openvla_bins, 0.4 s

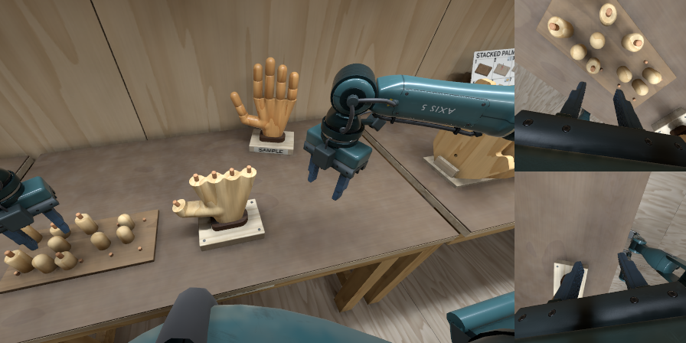R 145 28 487, 0 73 69, 63 53 -57, 56. L -431 131 468, 0 73 69, 73 -47 49, 45. Base. Camera 557, 0 -73 -69

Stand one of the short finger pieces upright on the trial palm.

128 128 128 128 128 128 129 122 136 133 128 85 87 105 128 128 128
